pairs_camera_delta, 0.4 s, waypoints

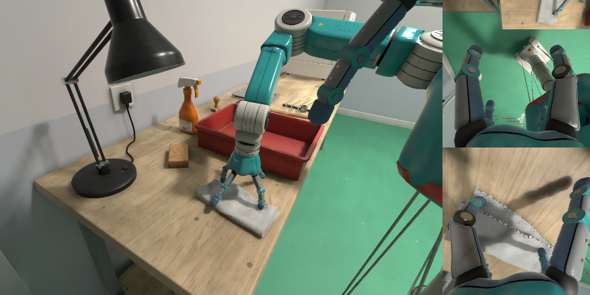R 52 120 612, -9 88 46, 67 39 -63, 123, tips 0 -66 122, 96 0 109, 0 70 121, -95 0 109. L 149 -35 193, -5 86 50, -24 -50 83, 126, tips 0 73 123, 73 0 123, 0 -73 123, -73 0 123. Camera 422, 5 -86 -50

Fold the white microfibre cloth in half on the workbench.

R: position x=-1 y=+1 z=+3 rotation rx=+0.1 ry=+0.0 rz=-0.1 grip=-84 thumb thumb_x=+0 thumb_y=+33 thumb_z=+1 index index_x=-9 index_y=+0 index_z=+7 middle middle_x=+0 middle_y=-47 middle_z=+0 ring ring_x=+9 ring_y=+0 ring_z=+7 | L: position x=+0 y=+0 z=+0
